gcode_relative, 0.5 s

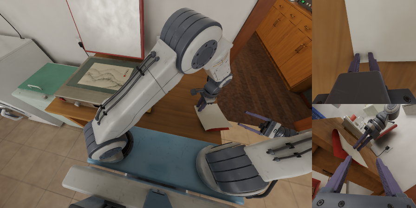R 549 -387 832, 24 97 3, 76 -21 62, 60. L 593 -170 793, 0 0 -100, -95 -32 0, 20. Camera 228 15 1335, 52 12 -84, 22 -98 0

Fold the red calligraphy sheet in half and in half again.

T1 G91 G1 X-62.9 Y12.7 Z-21.8 A-10.0 B-36.3 C12.1 S59.6
T2 G91 G1 X-0.9 Y-12.2 Z0.0 A0.1 B0.0 C-13.5 S20.0
